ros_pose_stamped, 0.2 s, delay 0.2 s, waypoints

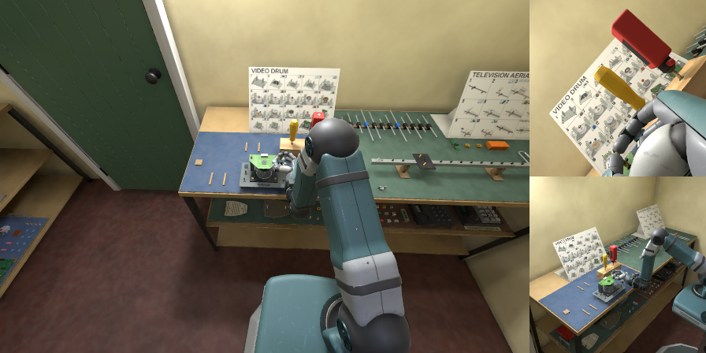R 585 244 109, 52 85 7, 85 -52 0, 0, tips 18 38 106, 19 56 107, 7 45 63. Base. Head 10 53. Camera 13 186 729, 59 11 -80, 18 -98 0
pose: {position: {x: 0.5850, y: 0.2436, z: 0.1094}, orientation: {x: -0.593, y: -0.334, z: -0.639, w: 0.358}}
gripper: {position: 0.0000}
thumb: {thumb_x: 0.0182, thumb_y: 0.0377, thumb_z: 0.1058}
index: {index_x: 0.0189, index_y: 0.0564, index_z: 0.1074}
middle: {middle_x: 0.0066, middle_y: 0.0446, middle_z: 0.0632}
base: {forward: 0.0000, left: 0.0000, turn_left: 0.000}
head: {pan: 0.177, tilt: 0.923}

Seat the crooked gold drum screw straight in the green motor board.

pose: {position: {x: 0.5851, y: 0.2438, z: 0.1075}, orientation: {x: -0.594, y: -0.334, z: -0.639, w: 0.358}}
gripper: {position: 0.0002}
thumb: {thumb_x: 0.0180, thumb_y: 0.0417, thumb_z: 0.1037}
index: {index_x: 0.0195, index_y: 0.0531, index_z: 0.1053}
middle: {middle_x: 0.0066, middle_y: 0.0446, middle_z: 0.0636}
base: {forward: 0.0001, left: 0.0000, turn_left: 0.000}
head: {pan: 0.174, tilt: 0.923}
